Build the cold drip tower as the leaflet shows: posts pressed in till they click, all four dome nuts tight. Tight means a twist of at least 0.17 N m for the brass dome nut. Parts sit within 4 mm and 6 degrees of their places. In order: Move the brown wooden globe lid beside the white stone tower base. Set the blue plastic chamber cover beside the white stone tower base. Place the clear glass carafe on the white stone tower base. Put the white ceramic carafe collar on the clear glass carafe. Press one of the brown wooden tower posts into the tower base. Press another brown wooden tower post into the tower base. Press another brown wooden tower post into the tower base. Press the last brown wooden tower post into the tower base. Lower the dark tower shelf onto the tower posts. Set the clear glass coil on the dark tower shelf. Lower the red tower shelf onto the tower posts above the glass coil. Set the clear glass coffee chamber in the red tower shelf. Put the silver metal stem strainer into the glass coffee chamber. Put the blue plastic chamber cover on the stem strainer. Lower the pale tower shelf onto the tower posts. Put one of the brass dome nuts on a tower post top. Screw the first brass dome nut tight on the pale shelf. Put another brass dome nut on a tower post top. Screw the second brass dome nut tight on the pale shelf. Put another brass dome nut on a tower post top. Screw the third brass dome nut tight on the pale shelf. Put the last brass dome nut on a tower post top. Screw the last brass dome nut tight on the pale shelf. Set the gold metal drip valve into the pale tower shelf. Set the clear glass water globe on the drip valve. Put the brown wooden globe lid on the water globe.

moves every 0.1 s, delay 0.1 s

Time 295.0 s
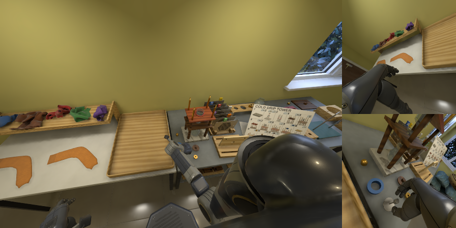C546 R523700346500600499581500558031t515524625i524570626m506570625r490540566l479539560e540635263 L405652257491599510567513427096t515512623i521394624m504394625r487393622l472396602e500615221 E474546

Rt500506500i500494500m500495500
Rt500505500i500494500m500495500
Rt500505500i500494500m500495500
Rt500505500i500494500m500495500
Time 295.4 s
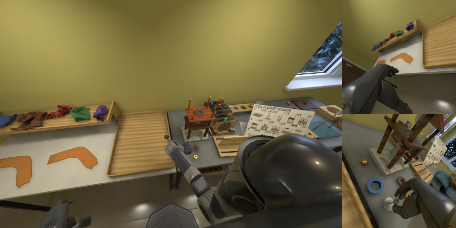C546 R523700346500600499581500558016t515532625i524562626m506563626r490540566l479539560e540635263 L405652257491599510567513427096t515512623i521394624m504394625r487393622l472396602e500615221 E474546

Rt500505500i500494500m500495500
Rt500505500i500494500m500495500
Rt500500499i500499499m500494499
Rt501505499i499497499m500498499
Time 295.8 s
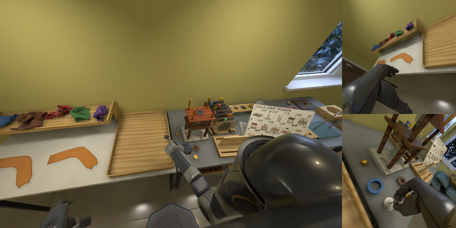C546 R523700346500600500581500558007t515535625i524557627m506558626r490540566l479539560e540635263 L405652257491599510567513427096t515512623i521394624m504394625r487393622l472396602e500615221 E474546

Rt501510497i499495498m500498498r500500498l500500498
Rt501512496r500500497l501500497
Rt501510497m500497498r500500497
Rm500496498r500500497l501501497
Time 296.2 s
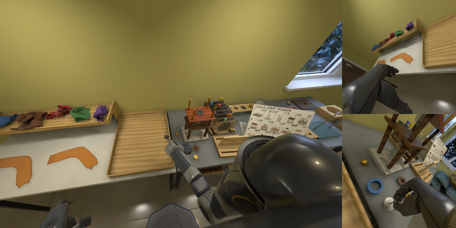C546 R523700346500600499581500558006t515537624i524556626m506558625r490540564l479539557e540635263 L405652257491599510567513427096t515512623i521394624m504394625r487393622l472396602e500615221 E474546

Ri498494498m500495498r500500497
R500491499r500500497l500500498
R501477500r500500497l500500498
R505464504500497500500t501510497l500500498
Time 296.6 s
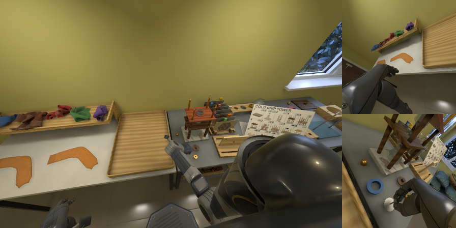C546 R523697346500600499581500558006t515536625i524556626m506557625r490540560l479540555e541635263 L405652257491599510567513427096t515512623i521394624m504394625r487393622l472396602e500615221 E474546

R512454509500491500500r500501497l500501498
R518449513500485500500l500501498
R521447516500482500500
R522445518500481500500t502512497i499493498m500495498r500501499l500501499
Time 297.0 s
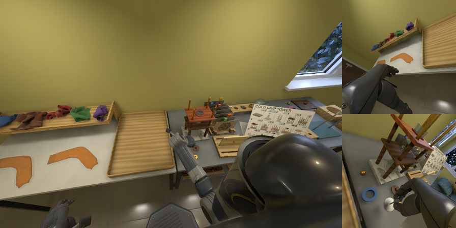C546 R529676351500600499571501571006t515536625i524556626m506557625r490541557l478541552e542635261 L405652257491599510567513427096t515512623i521394624m504394625r487393622l472396602e500615221 E474546

R523445518500480499500t502512496
R522445518500480499500r499501499
R522446518500481500500i498493497r499501499
R522446517500480500500r499502499
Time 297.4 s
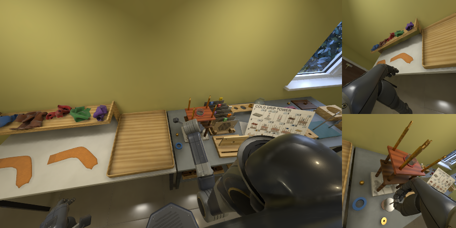C546 R539652360500600499547501588005t515537624i524556626m506558625r490542556l478542551e535635269 L405652257491599510567513427096t515512623i521394624m504394625r487393622l472396602e499615221 E474546

R523446517500480499500e476490548
R524446518501480499500
R524446519500480500500
R522458526500482499500
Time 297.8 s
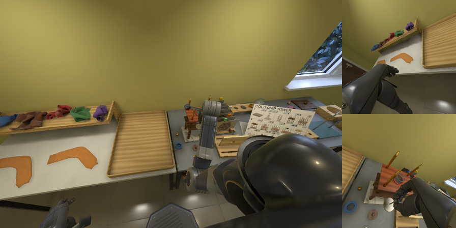C546 R549628368500600500518500598005t515537624i524556626m506558625r489543556l478542551e528627294 L405652257491599510567513427096t515512623i521394624m504394625r487393622l472396602e500615221 E474546

R516478537500486499500
R507494543500491500500
R499502543
R495505536
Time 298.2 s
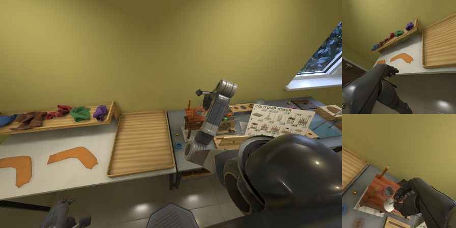C546 R554620385500600499500501600005t515537624i524556626m506558625r489543556l478542551e529617310 L405652257491599510567513427096t515512623i521394624m504394625r487393622l472396602e499615221 E474546

R494505527
R495503517
hold
hold
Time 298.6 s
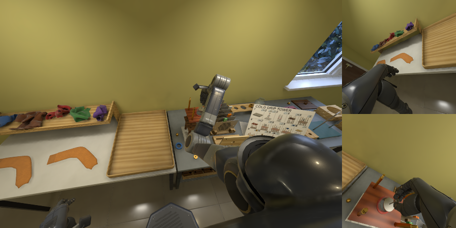C546 R553621396500600499500501600005t515537624i524556626m506558625r489543556l478542551e529614314 L405652257491599510567513427096t515512623i521394624m504394625r487393622l472396602e500615220 E474546

R499500498
hold
hold
hold
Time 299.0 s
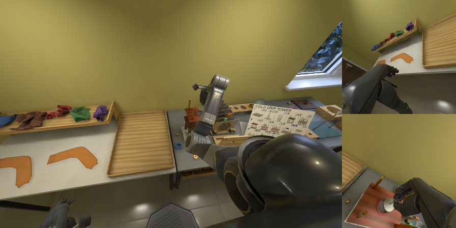C546 R553622396501600500500500600005t515537624i524556626m506558625r489543556l478542551e529614313 L405652257491599510567513427096t515512623i521394624m504394625r487393622l472396602e500615221 E474546

hold
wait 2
R500504498502500502500
R500508498503500503500
R500509498
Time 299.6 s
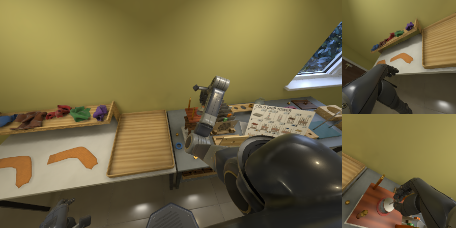C546 R553624396498600502500498600005t515537624i524556626m506558625r489543556l478542551e529616312 L405652257491599510567513427096t515512623i521394624m504394625r487393622l472396602e500615221 E474546

R500508498
R500506498
R499503498
R499501499
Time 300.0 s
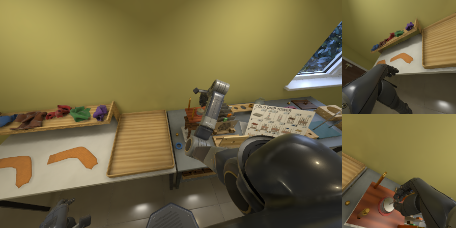C546 R553627396498600502500498600005t515537624i524556626m506558625r489543556l478542551e529617310 L405652257491599510567513427096t515512623i521394624m504394625r487393622l472396602e500615221 E474546

hold
hold
hold
R500504498
R500511498
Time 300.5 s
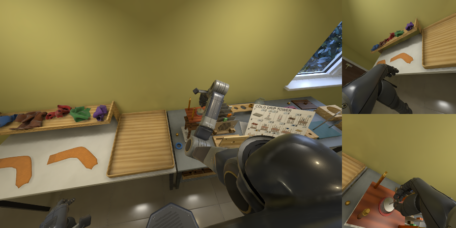C546 R553627396498600502500498600005t515537624i524556626m506558625r489543556l478542551e530618310 L405652257491599510567513427096t515512623i521394624m504394625r487393622l472396602e500615221 E474546

R500517498
R500520499t503511496m499494497
R500519499
R499515498
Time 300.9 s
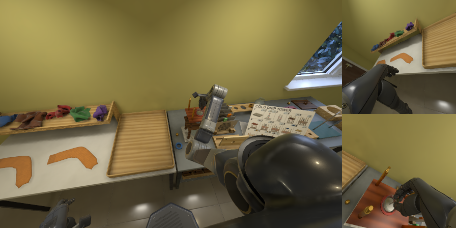C546 R553635396498600502500498600005t515537624i524556626m506557625r489543556l478542551e530621306 L405652257491599510567513427096t515512623i521394624m504394625r487393622l472396602e500615221 E474546

R499510498
R500507499
R500505499
R500504498
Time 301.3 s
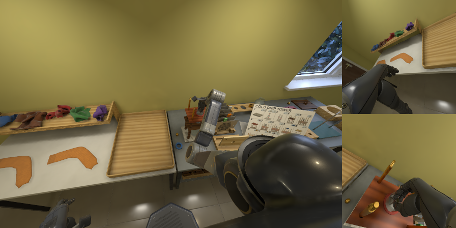C546 R553640396498600502500498600005t516537624i524556626m506557625r489543556l478542551e530622304 L405652257491599510567513427096t515512623i521394624m504394625r487393622l472396602e500615221 E474546

hold
Rt501512497m500496499
hold
hold
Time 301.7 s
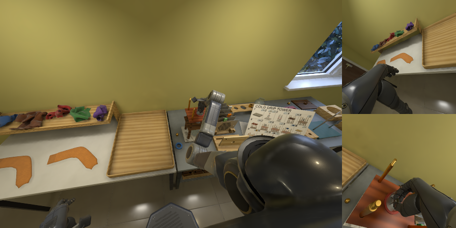C546 R553641396498600502500498600005t516536624i524556626m506556625r489543556l478542551e530622304 L405652257491599510567513427096t515512623i521394624m504394625r487393622l472396602e500615221 E474546

R500499499t501509497i499494498m500497498
R500498499t500503499i500498499m500499499
R500497499t500499500i500501500m500501500
R500492499t500498500i499502500m500502500
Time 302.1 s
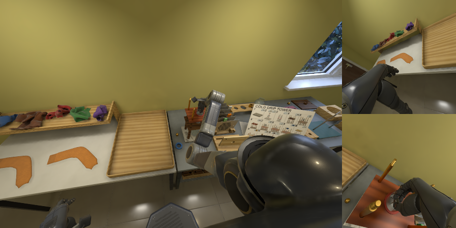C546 R553641396498600502500498600006t516536625i525556626m506557625r489543556l478542551e530622304 L405652257491599510567513427096t515512623i521394624m504394625r487393622l472396602e500615221 E474546

R499480499t500497500i500503500m500503500
R499467498t500497500i500503500m500503500e495489514
R497453496i500504500m500502500r500499501l500499501
R491447492500501500500r500499502l500500503
